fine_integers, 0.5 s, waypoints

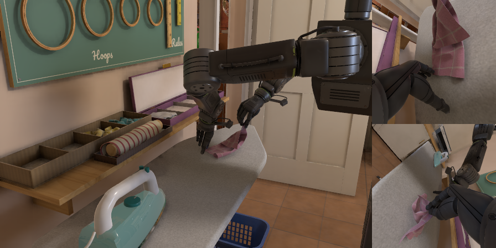R 392 -124 987, 39 6 -92, 15 98 13, 0, tips 11 37 104, 22 40 105, 2 40 106, -10 38 102, -23 40 92. L 502 2 909, 17 23 -96, -34 93 16, 80, tips 12 7 104, 18 -86 105, 3 -85 105, -11 -86 102, -23 -85 87. Base. Camera -9 1013 1366, 48 -82 -30, -86 -50 0
39216,-12423,98651,2405,27306,1343,0,1130,3723,10352,2209,3961,10468,159,4014,10622,-1027,3833,10213,-2321,3990,9193,50204,218,90881,-4882,28728,2906,7997,1244,692,10434,1821,-8596,10529,319,-8533,10531,-1083,-8631,10220,-2321,-8522,8726,0,0,0

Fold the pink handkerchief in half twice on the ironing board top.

39205,-12412,98623,2404,27305,1345,0,1503,5497,9532,1697,3055,10062,390,3227,10185,-1026,3912,10213,-2309,4057,9188,50475,416,90476,-4876,28722,2912,7990,1250,691,10450,1813,-8603,10569,323,-8554,10530,-1079,-8651,10216,-2327,-8570,8681,-10,-14,0
